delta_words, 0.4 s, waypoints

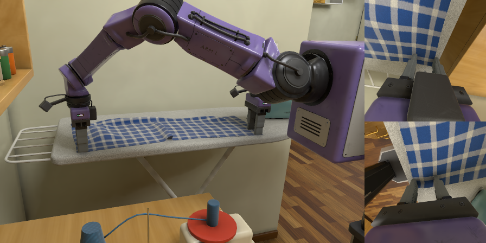R 271 362 999, 0 100 0, -28 0 96, 42. L -288 360 814, 0 100 1, 37 1 -93, 42. Camera 1256, 1 32 95, 100 -3 0

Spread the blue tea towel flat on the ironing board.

R down 3 tipaway 0 L left 1 down 8 tipaway 0
